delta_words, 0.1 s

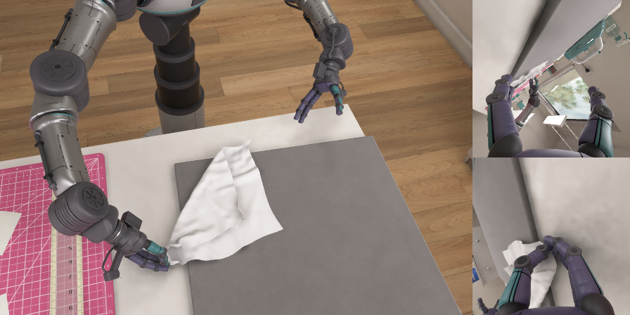R -100 644 239, 63 75 -18, -77 64 -2, 0, tips 0 -2 96, 8 -3 96, -8 1 98. L 183 590 527, -28 29 -91, 62 -67 -41, 83, tips 0 50 95, 8 -49 96, -8 -49 96. Camera 1510, 3 82 58, 100 -3 0

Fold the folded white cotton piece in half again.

R up 4 tipnear 1 tipleft 1t500513493i500492495m500487493 L right 0t500500500i500500500m500500500
